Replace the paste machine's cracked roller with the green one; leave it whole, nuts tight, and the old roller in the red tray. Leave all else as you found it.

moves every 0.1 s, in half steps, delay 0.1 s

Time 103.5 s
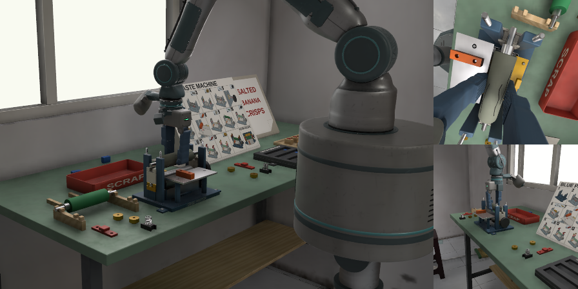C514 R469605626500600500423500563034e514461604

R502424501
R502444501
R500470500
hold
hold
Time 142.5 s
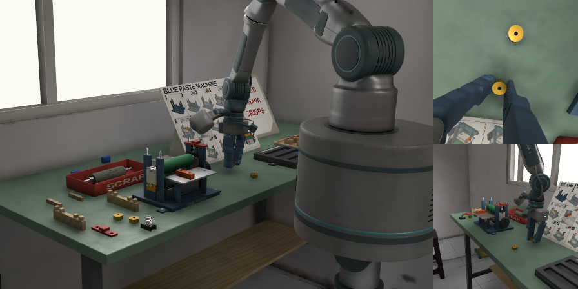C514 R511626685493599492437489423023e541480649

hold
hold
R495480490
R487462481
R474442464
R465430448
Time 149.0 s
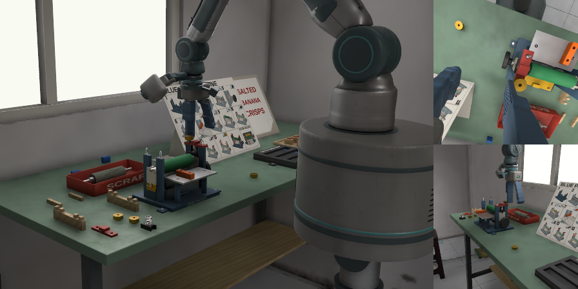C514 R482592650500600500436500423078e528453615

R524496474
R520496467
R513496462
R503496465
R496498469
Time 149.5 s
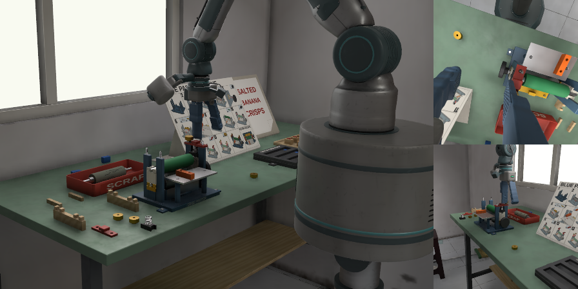C514 R488592644500600500436501423078e530450612

R485498470
R477498473
R474496485
R471496499
R471496511
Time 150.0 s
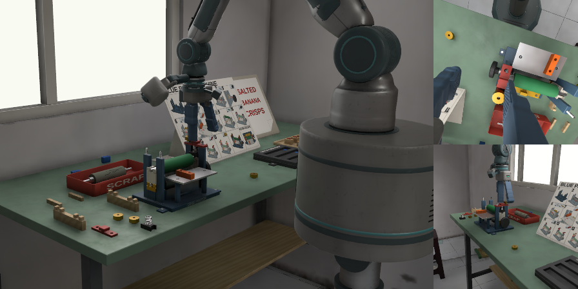C514 R483592638501600500437500423078e528449609

R473498518
R476498519
R479498518
R481496519
R484498522
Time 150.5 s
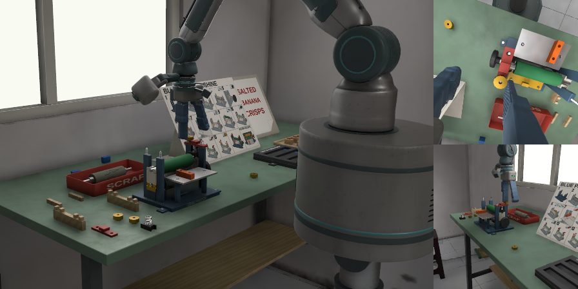C514 R476592643500600500437500423078e525453611

R493498527
R505498529
R519498525
R527498520
R532496513
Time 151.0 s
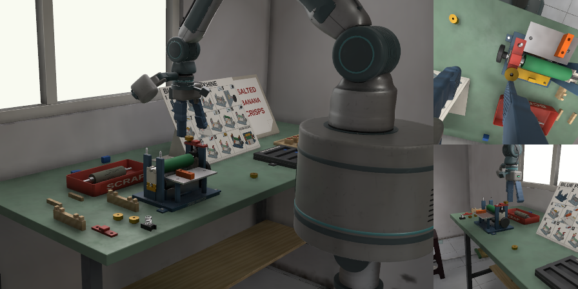C514 R476592649500600500437500423078e525455614

R535498501
R537498491
R534496486
R529498482
R525498475
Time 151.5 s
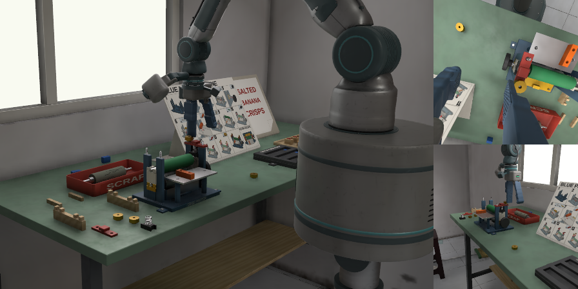C514 R484592650500600500436500423078e529452614

R519500468
R514500465
R505500466
R498498468
R488498468
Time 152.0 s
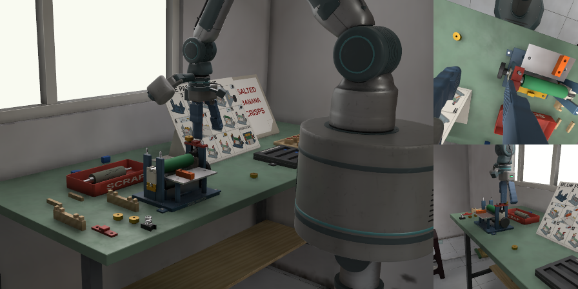C514 R488592643500600500436500423078e530449612

R477498473
R474498485499498502467
R469498498
R471498511
R473496516
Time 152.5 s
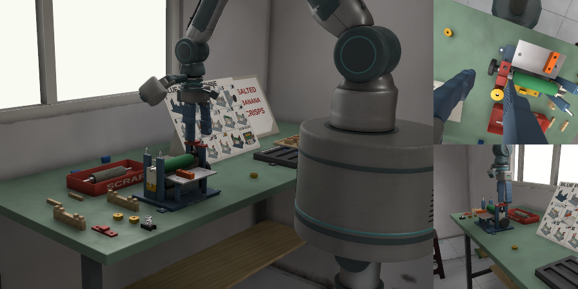C514 R482592639500600500437500422046e528450609

R473498523
R469500530
R478502514
R501506484502500501500
R514504465
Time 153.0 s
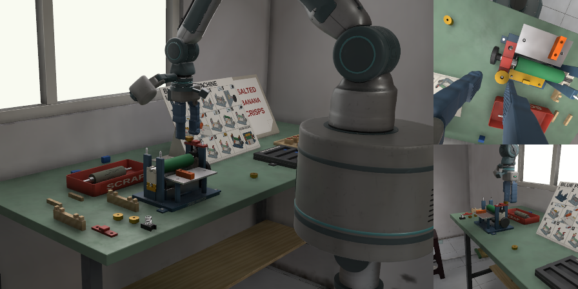C514 R475593644500600499437500422045e525454611

R513498473
hold
hold
hold
hold
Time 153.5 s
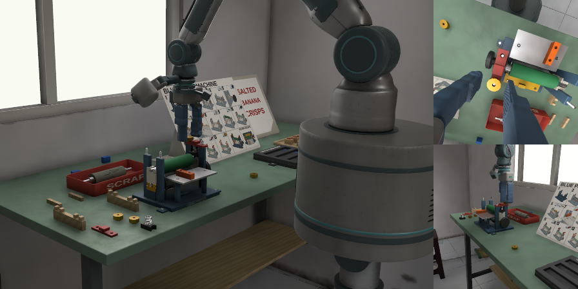C514 R477593639500600500437500422045e525452609

R527498494
R547498493
R527498509
R485498526
R456498542
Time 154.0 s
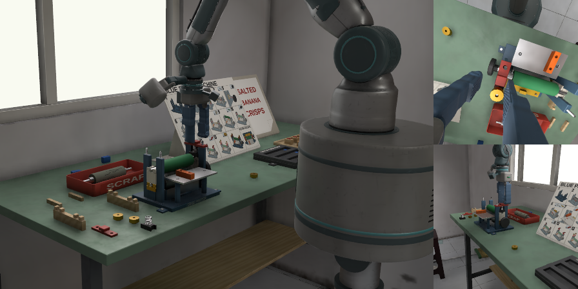C514 R482594639500600500437500422045e527451609

R456498538
R480498502
R513498462
R543496455
R554496478
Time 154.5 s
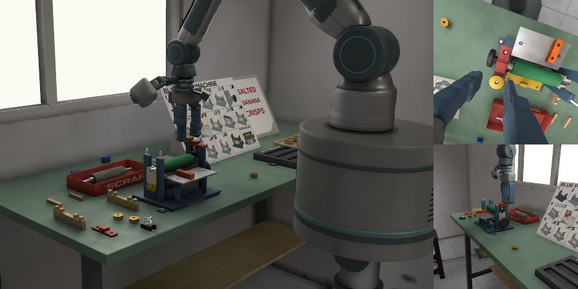C514 R477594640500600500437500422045e524453610

R525498513
R485498533
R456498542
R456498538
R481498500
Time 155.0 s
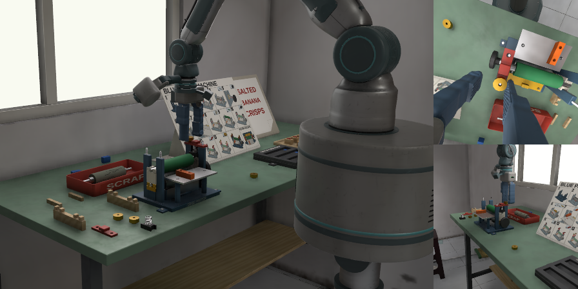C514 R476594643500600499437500422045e525453611

R512498464
R543496455
R554496478
R526498511
R483498532
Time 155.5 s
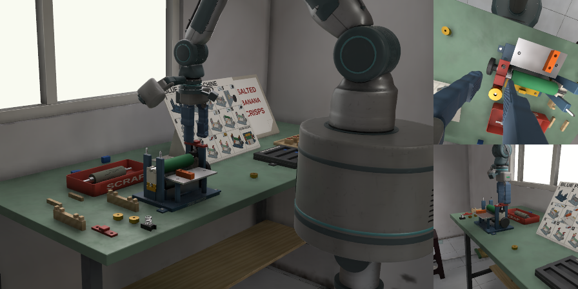C514 R483593638500600500437500422045e527451609

R454500543
R456498538
R481498500
R512496464
R543496455
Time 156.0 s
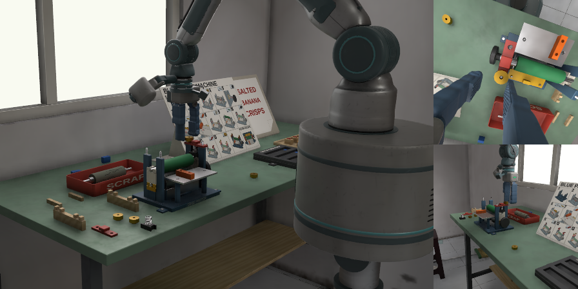C514 R475594643500600500437500422045e524454611

R554496478
R526498511
R485498533
R456500542
R455500540
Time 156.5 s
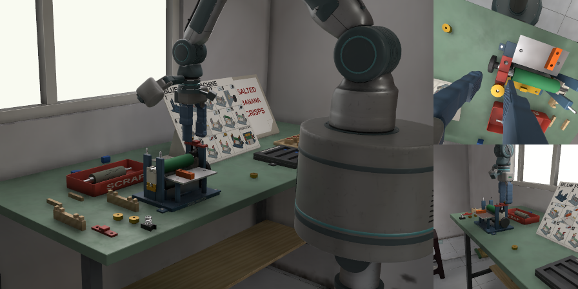C514 R479593641500600500437500422045e526452610

R480498502
R510498463
R543496455
R554496478
R526498511
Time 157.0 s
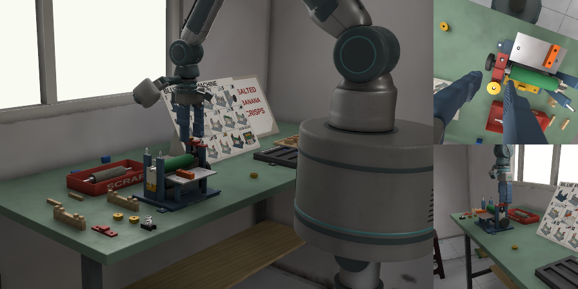C514 R480594638500600500437500422045e525452609

R485498533
R454498543
R446500547502500501493
R480504514502488501500
R518502479500478500500
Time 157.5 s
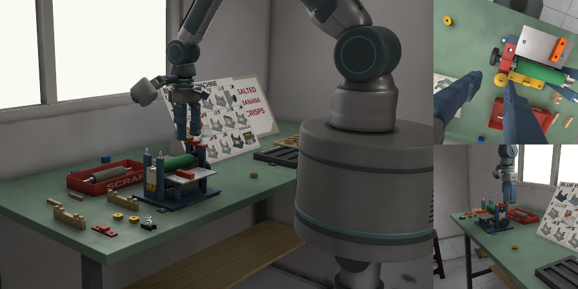C514 R475594644501600499438500422043e524454612

R527500469502482501500
R517498482502492501500
hold
hold
hold
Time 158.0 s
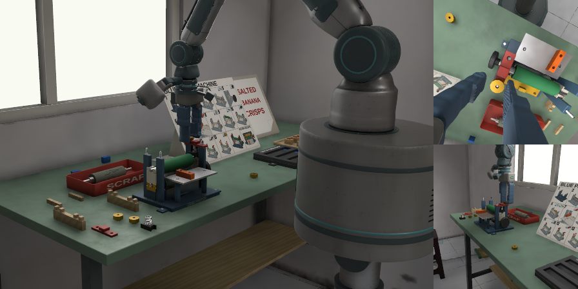C514 R478594640500600500446500416038e525453610

hold
R504502501
R506508502500500500495
hold
R502500501
hold
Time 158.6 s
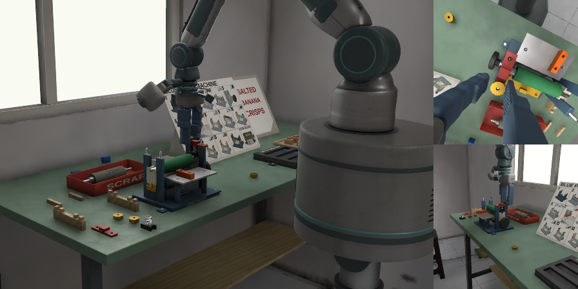C514 R479596641500600500446500416033e525454611

R502498501500500500482
hold
hold
hold
R499496496500502500500
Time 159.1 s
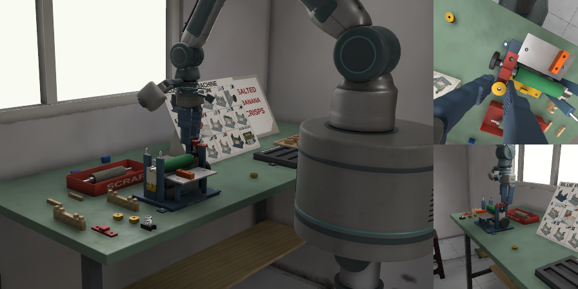C514 R479596641500600500446500416024e525454611

R499496497500512500500
R496496499500526500500
R496496499500536500500
R498498499501536503500
R501498498501524503500
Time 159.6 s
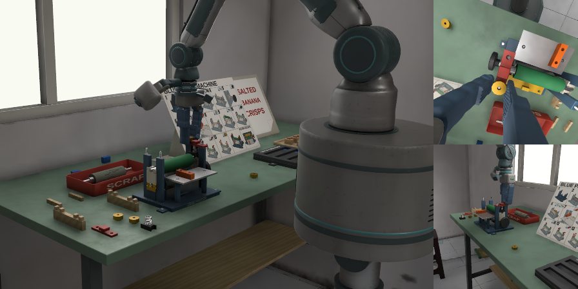C514 R478596642501600500436500423024e524454611

hold
hold
R501498496500502500515
R501498496500502500514
hold
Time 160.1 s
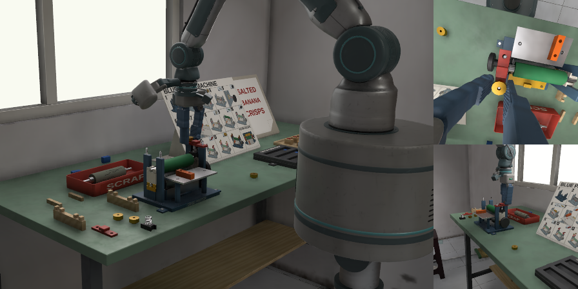C514 R478596642500600500429500430025e525454611

hold
R501494498
R499482497
R499468497
R509462503
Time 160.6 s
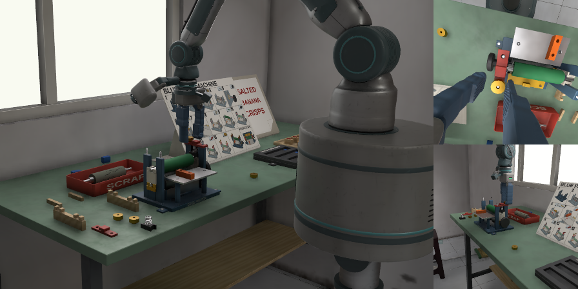C514 R478594641500600500428500430039e525453610

R528464512498498499500
R552472526497498501500
R571482539497496503503
R583498547497496503503
R589514549497496503503
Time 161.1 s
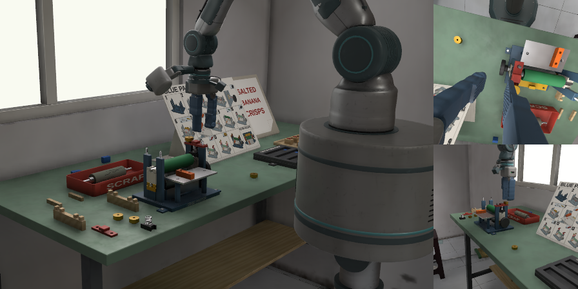C514 R489587647498600499430497429039e533447612

R588530547496496501503
R585540543496494501496
R579550542497494501500
R578558539497496501500
R572566537497496503500
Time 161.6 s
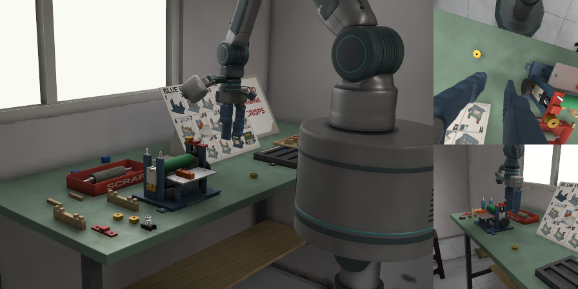C514 R511597659496600495433493426038e542450624

R566570535499496504500
R559574531499496502500
R552572526497496501500
R540558520497496501500
R527538513
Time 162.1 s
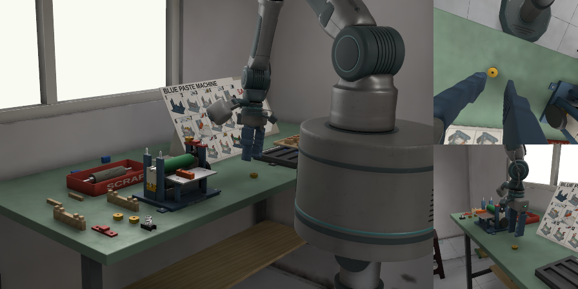C514 R526616668493599491436489424038e548463641

R514518503502498501500
hold
R501498498
hold
R501500498
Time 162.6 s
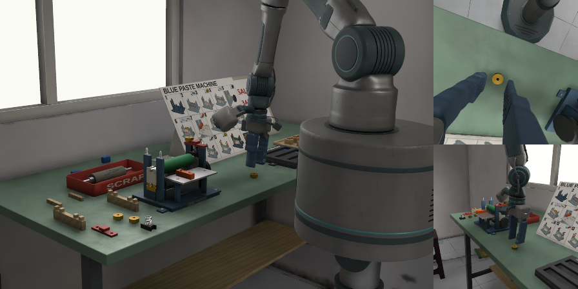C514 R529620669493599491438489423038e549467645

R501510498
R501524496
R501536496
R501540498
R502532501
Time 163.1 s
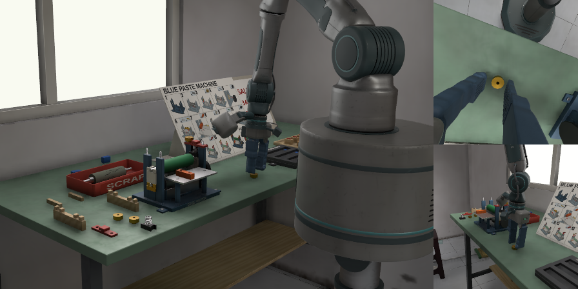C514 R529626669493599491437489423038e548471648

R502520501
R502510501
R503504499
R503504499500500500494
hold
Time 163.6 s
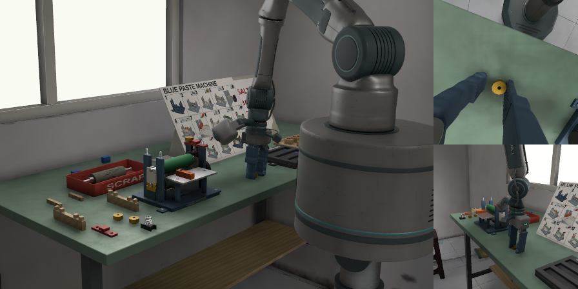C514 R529630670493599492437489423037e547476650

hold
R501504498497500501505
hold
hold
R501502498501500498490
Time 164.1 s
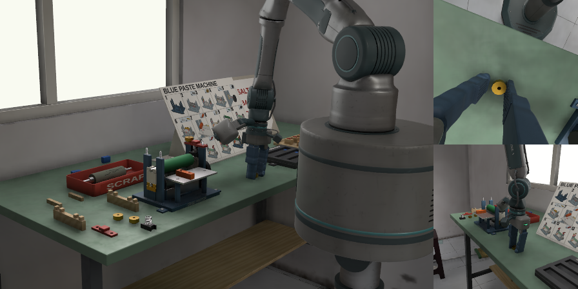C514 R530630670493599491437488423031e548476650

R501502498501500498490
R501502498500500500494
hold
hold
hold
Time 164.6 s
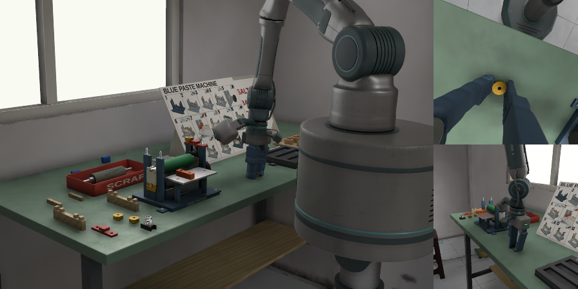C514 R530630670493599491438489423023e548476650

R501496496
R501486496
R499476496
R499470497
R501476498
hold
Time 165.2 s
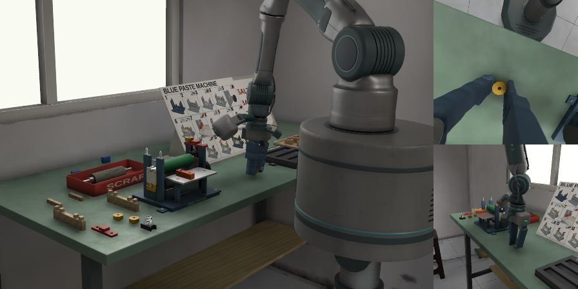C514 R529626670493599491437489423023e548473649

R501494498
hold
hold
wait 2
R499498496
hold
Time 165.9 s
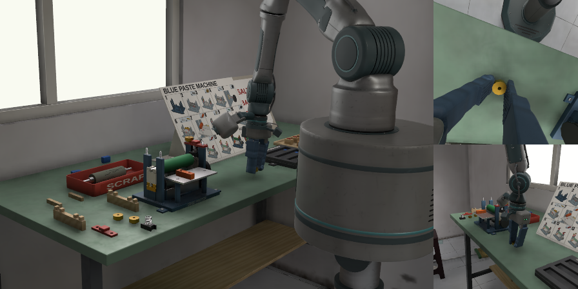C514 R529626670493599491437489423023e548472648

hold
hold
R494480492
R485462482
R469442468
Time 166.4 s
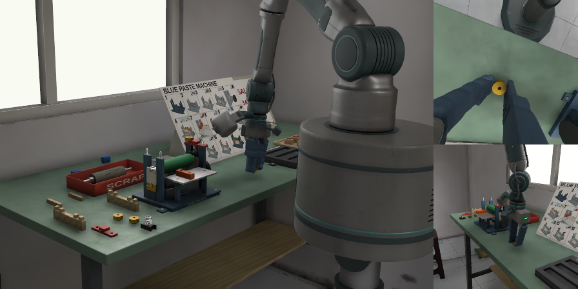C514 R528623669493599491437489423023e548471647

R456430455
R448424448
R445424445500500500500
R441426444
R440426440
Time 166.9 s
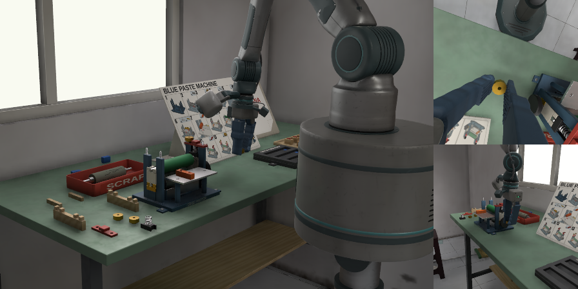C514 R516606657493599492437490423023e544456633

R440428441
R438432439
R435440436
R431450434
R436472440
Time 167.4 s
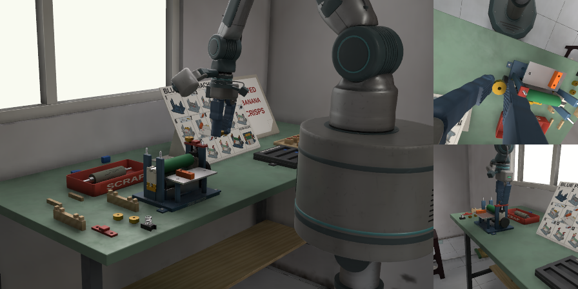C514 R499589642493599492437490423023e540444615

R446492448
R465510465
R483516482
R496516494
R501508498
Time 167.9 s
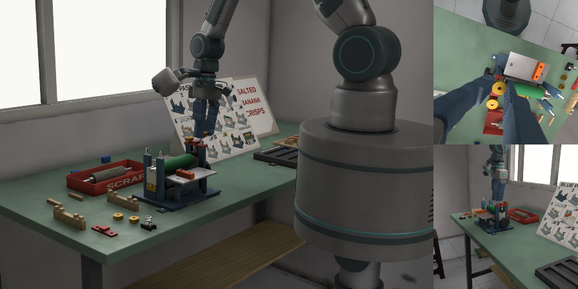C514 R489589632493599491437489423023e534444608

R503502499
hold
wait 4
R502498501
hold
R502498501
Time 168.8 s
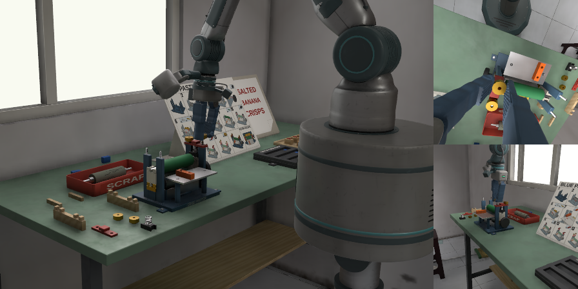C514 R489590633493599491437489423023e533445609

hold
hold
R501500498503500499500
hold
R501502498
R502504501
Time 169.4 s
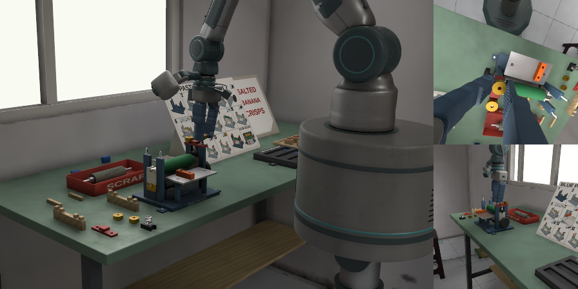C514 R489591633494600492437490423023e533446609

R502510501
R503512499
R503510499
R503504499
R501500498
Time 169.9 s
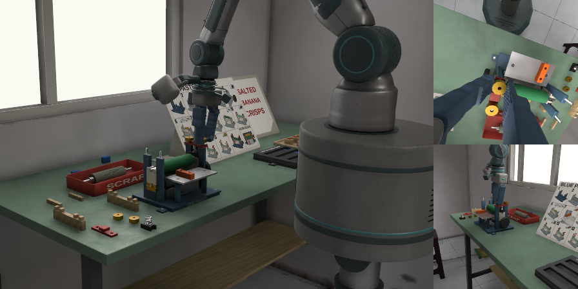C514 R489594633494600492437490423023e532447610

hold
hold
R501500498500500500514
R501500498500500500511
hold
hold
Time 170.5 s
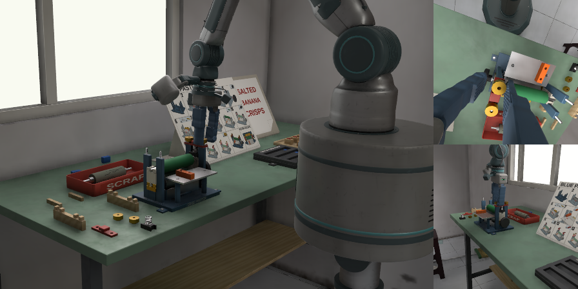C514 R489594633494599492437490423035e531448610

R503494499505500497540
R503486499514500490540
R497484501517492489540
R492490506511476493540
R488496511503464499525
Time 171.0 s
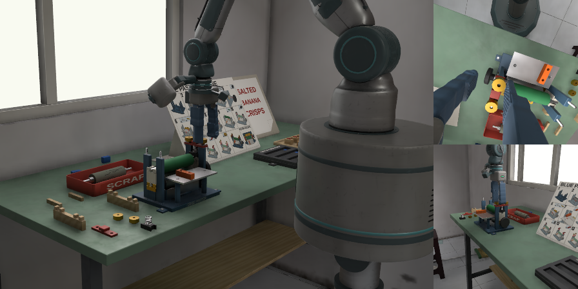C514 R488592633500600500440500420066e530447607

R486498510500460500500
R484498509500460500500
R487498514500458500500
R495498515500458500500
R501498517500460500500
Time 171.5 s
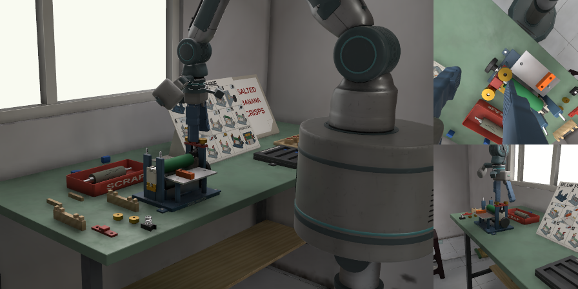C514 R484592635500600500473500404078e528448607

R506498515500460500500
R508498513500460500500
R511498512500460500500
R517498512500458500500
R525496513500468500500
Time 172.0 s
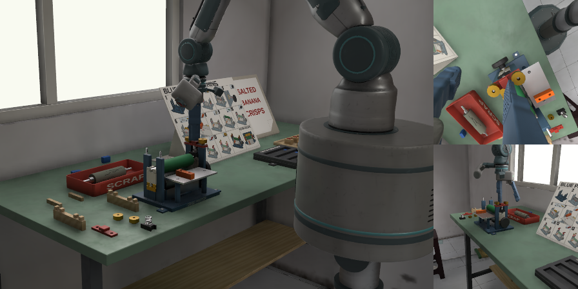C514 R485592639500600500509500400078e529449609

R528496512500484500500
R532498506
R534498501
R536498493
R535498484
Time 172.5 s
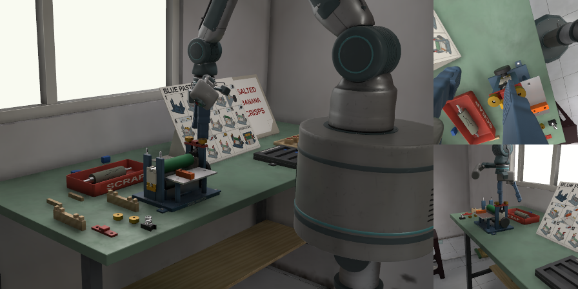C514 R491592642499600501521501402078e532447611

R527496482
R522498478
R517498468
R508496465
R496496469
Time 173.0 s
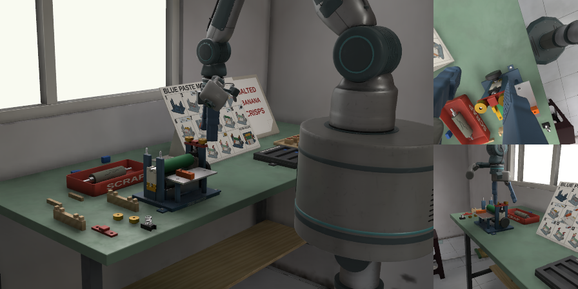C514 R498592637500600501520501402078e535445610

R482498477
R474498483
R468498489
R467498493
R470498494
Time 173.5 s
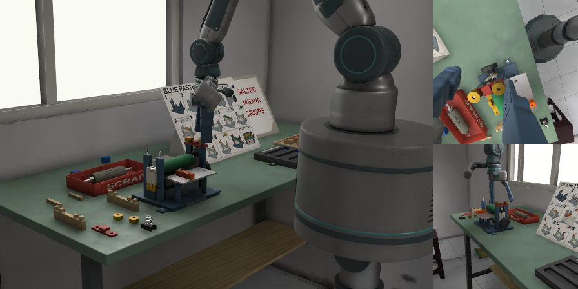C514 R493592632500600500520500402078e532445606

R470498496
R470498500
R473498510
R480496523
R490496530
